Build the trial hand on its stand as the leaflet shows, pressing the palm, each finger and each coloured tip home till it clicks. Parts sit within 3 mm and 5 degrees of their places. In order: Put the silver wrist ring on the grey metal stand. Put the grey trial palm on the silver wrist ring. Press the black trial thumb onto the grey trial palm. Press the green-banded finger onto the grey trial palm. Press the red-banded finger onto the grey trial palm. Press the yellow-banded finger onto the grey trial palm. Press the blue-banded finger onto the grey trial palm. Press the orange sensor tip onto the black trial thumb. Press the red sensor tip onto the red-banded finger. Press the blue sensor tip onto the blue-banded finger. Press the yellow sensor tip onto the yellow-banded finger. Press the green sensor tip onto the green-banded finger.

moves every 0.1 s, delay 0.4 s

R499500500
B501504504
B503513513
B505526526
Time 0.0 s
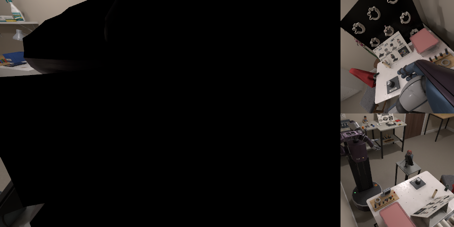C535 R479530291412530536546543578080t513490603i518589604m503590605r489590602l476588586e571501261 E520536

B507538538
B509549547
B510556554
B511560559
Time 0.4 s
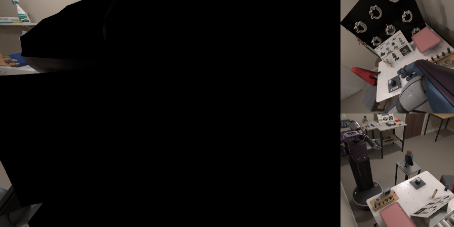C535 R479530291411529536546543578080t513490603i518589604m503590605r489590602l476588586e571501261 E520536

B510561560
B510559558
B509554553
B508545544
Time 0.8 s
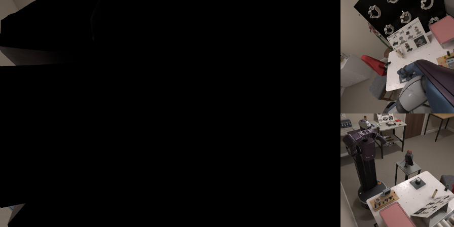C535 R479531291412530536546543578080t513490603i518589604m503590605r489590602l476588586e571501261 E520536

B507535535
B505523523
B502509510
hold
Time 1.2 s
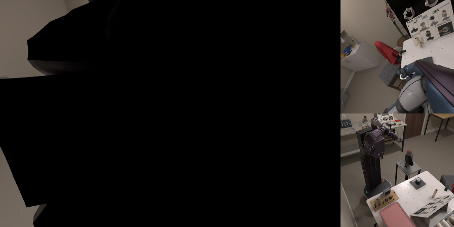C536 R479531291412530536546543578080t513490603i518589604m503590605r489590602l476588586e575501258 E520536

hold
hold
hold
hold
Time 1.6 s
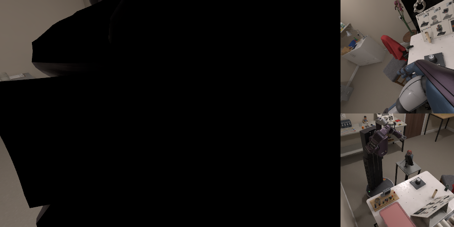C536 R479531291412530536546543578080t513490603i518589604m503590605r489590602l476588586e573501260 E520536

hold
hold
hold
R500501500499500500500
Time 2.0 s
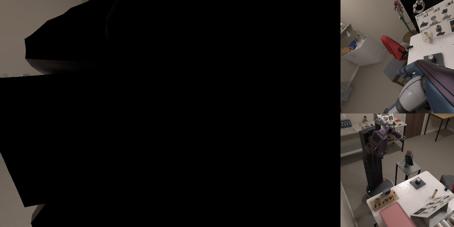C535 R479530291412530536546543578080t513490603i518589604m503590605r489590602l476588586e572501261 E520536

R501502501497500501500
R504504500493501503500
R508505500489501506500e513507499
R512507500485502508500e519509498
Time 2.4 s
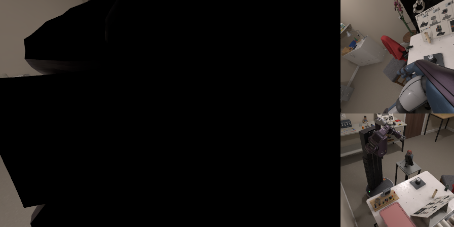C535 R479531291412530536546543578080t513490603i518589604m503590605r489590602l476588586e572501261 E520536

R514509499480502511500e523513498
R516509497476502514500e527517498
R517508496474503517500e530521497
R519506494471503520500e533525495
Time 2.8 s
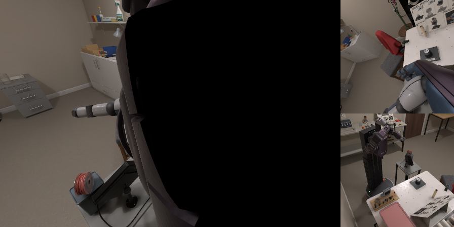C535 R483533291410528533544557570080t513490603i518589604m503590605r489590602l476588586e577504261 E520536

R519503493468504523500e535528492
R520498494465505528500e536532489
R522493496464506532500e536535485
R526487500462508536500e536538480
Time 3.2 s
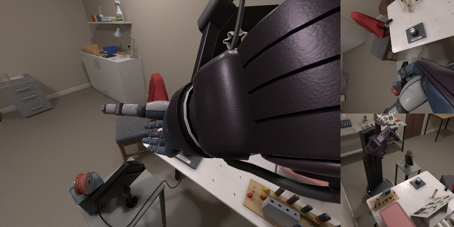C535 R489535289406520528531583546080t513490603i518589604m503590605r489590602l476588586e585510261 E520536

R531482505461511539500e535540475
R538479512460514542500e532541470
R547480520460517545500e529541464
R558484527461521546500e525541459
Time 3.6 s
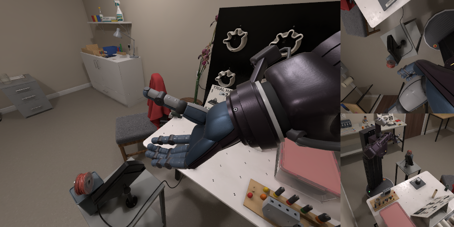C535 R500532287407491534486598489080t513490603i518589604m503590605r490590602l476588586e604526254 E520536

R570491532460524547500e520538453
R581502534460527548500e515534447
R590516533460531548500
R595529526461532546500
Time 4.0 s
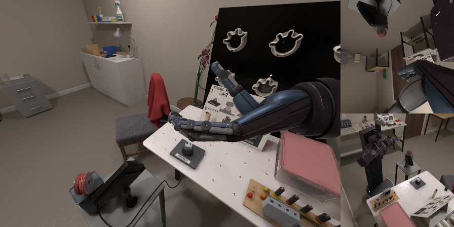C535 R520523297434469568428551453080t513490603i518589604m503590605r489590602l476588586e616543240 E520536

R598538515462532545500
R595543502464532543500
R589546488466532542500
R579547476468531540500
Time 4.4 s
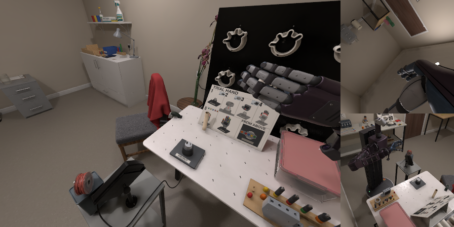C535 R559529311486492599406469484080t513490603i518589604m503590605r489590602l476588586e621556218 E520536

R568547466469529537500
R556544459472527535500e480483456
R545541454474525533500e479480460
R533535452476523531500e478477465
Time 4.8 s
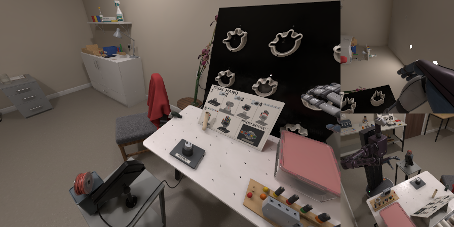C535 R594548310517538591440431540080t513490603i518589604m503590605r489590602l476588586e618558201 E520536

R523529451478522529500e477475470
R513522454480520526500e478474476
R507516458483517523500e480476483
R502511462485515521500e481477486
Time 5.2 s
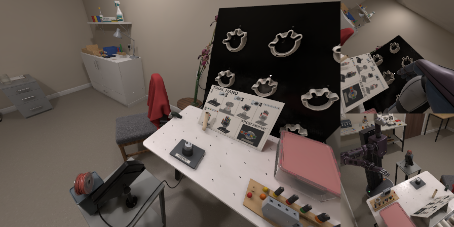C535 R618569289514582556504443582080t513490603i518589604m503590605r489590602l476588586e609551179 E520536

R498506468487513518500e483478490
R495503473489512516500e485479494
R494501479491510513500e487482495
R494500484493507510500e490486497
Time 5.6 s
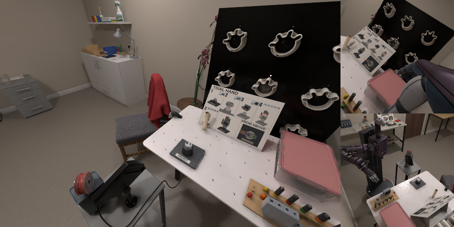C535 R622577271497594534538470588080t513490603i518589604m503590605r489590602l476588586e602542172 E520536

R495499489495505508500e492490498
R497499493497503505500e495493499
R498500497498502503500e498497500
hold
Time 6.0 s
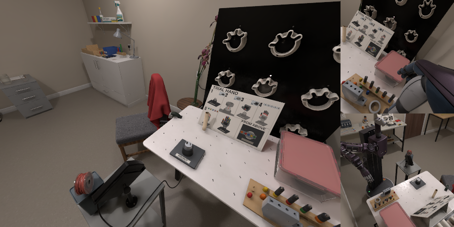C535 R620578259479596521556494582080t513490603i518589604m503590605r489590602l476588586e594532168 E520536

hold
R499499501
hold
hold
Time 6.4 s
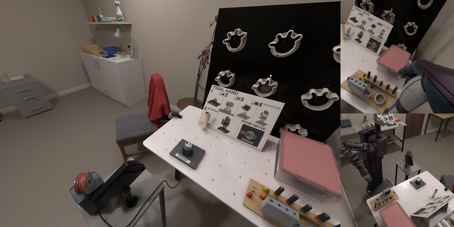C535 R619578257475595518560500580080t513490603i518589604m503590605r489590602l476588586e593530167 E520536

hold
R499500502
R498500503
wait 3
E495502
E474508
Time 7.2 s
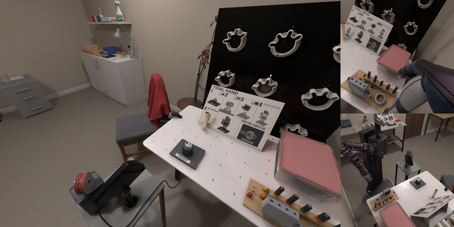C535 R619578257475595519559500580080t513490603i518589604m503590605r489590602l476588586e593530167 E520536

E442517
E412526
E395532
E398531
E421524
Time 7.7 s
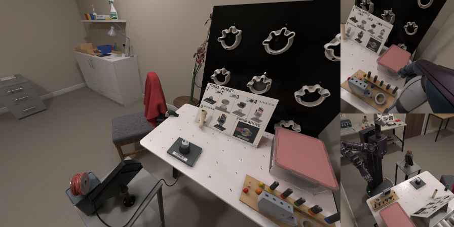C537 R615577268473595516552500586080t513490603i518589604m503590605r489590602l476588586e598529176 E515537

hold
hold
hold
hold
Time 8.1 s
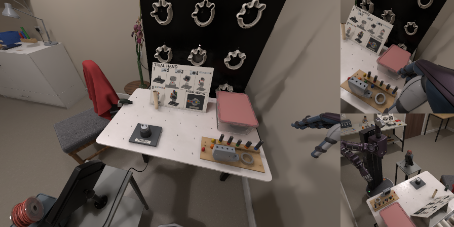C544 R589574311469595504512500599080t513490603i518589604m503590605r489590602l476588586e611526220 E490545

hold
hold
hold
hold
Rr500496501
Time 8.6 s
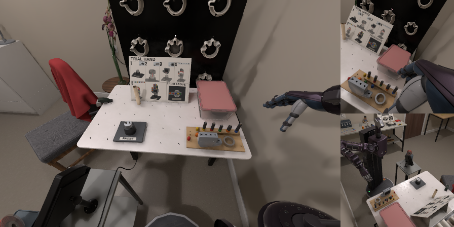C546 R583574317469595501505500600080t513490603i518589604m503590605r489590602l476588586e611526228 E486546

Ri501500500m501500500r500476499l501487505
Ri502500500r501449481l504461502
Rm502500500r502450459l506446482
Rr502469459l504459462
Rr502491473l503482463
Rr500499491
Rr500500495l501500495
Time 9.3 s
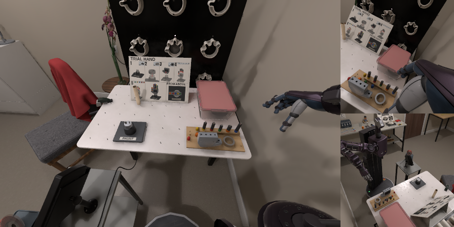C546 R583574317469595501505500600080t513490603i519589604m504590605r490542585l480550588e611526228 E486546

R499504502t500504501i500494501m500495500r500501496l500501498
R500515507500502500500
R501528513500506500500t500504501m500495500
R502540516500510500500t500508502i500497501l500500499
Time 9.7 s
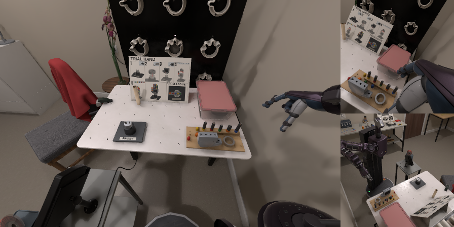C546 R583574317469595501505500600080t513489603i520589604m505590605r491533558l482532552e611526228 E486546

R502547517500513500500t500502500i501500500m500498500
R501551516500514500500e508512530
R501551514501515501500e514534525
R502551515501515501500i500501500
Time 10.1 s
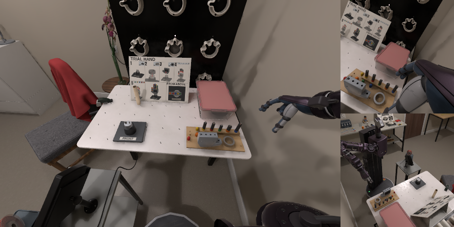C546 R583582321469595503510500599077t513494604i520583605m505585605r492534555l482533550e612526232 E486546

R501550515501515500500
R500550515501515500500
R500550515501515500500
R500550515501515500500
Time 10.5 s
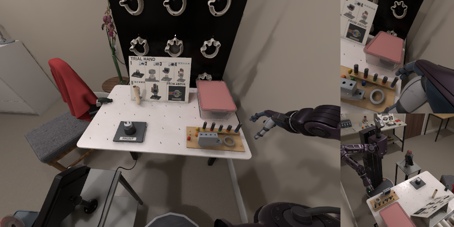C546 R585606328469594510532501595075t513496604i520583605m505583605r492534555l482533550e616535246 E486546

R499548514501514499500
R497540511501511499500
R496529508501507500500
R497515504
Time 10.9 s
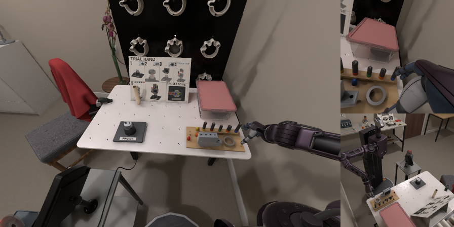C546 R585627334470594517551501586075t513495604i520584606m505583605r492534555l482533550e617551258 E486546

hold
hold
hold
hold
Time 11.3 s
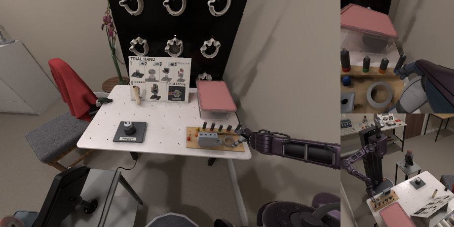C546 R584639338472594521560500580075t513495604i520584606m505583605r492534555l482533550e616558265 E486546

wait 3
R494512504t500506500i500496500m500495500
R488524508499501499500
R487525509t500506500i500496500m500495500
R491518507t500506500i500496500m500495500
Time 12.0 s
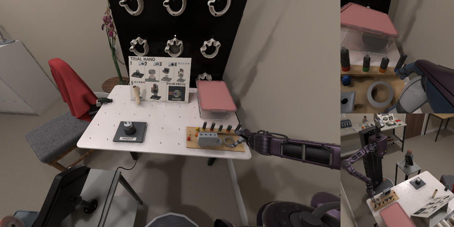C546 R584639338473594521560500580075t513495604i520584606m505583605r492534555l482533550e615559266 E486546

R495509503t500506500i500496500m500495500
R498502500t500506500i500496500m500495500
Rt500505500i500496500m500495500
Rt500505500i500496500m500495500
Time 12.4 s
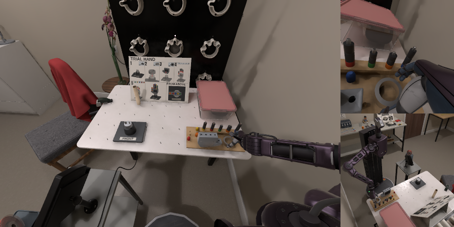C546 R581647340473594520561500579065t513501604i520579606m505578605r492534555l482533550e613564272 E486546

Rt499500500i500496500m500500499
Ri500496500m500501500
Rt500504500i499500500m500498500
Rt501511500i499498500m500495500r500500499l501500499
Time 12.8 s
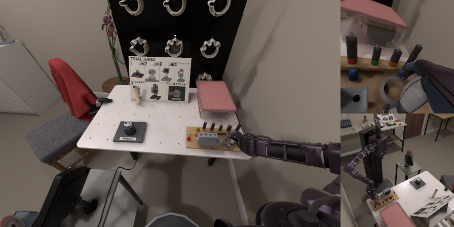C546 R580649341473594520561500579054t513507604i520574606m505573605r492534555l482533550e612566273 E486546

Rt501517499i499495500m500492499r500500497l501500498
Rt501517499i500493500m500492499
Ri500492500m500491499l501500498
R499492500t501515498r500500498l500500498
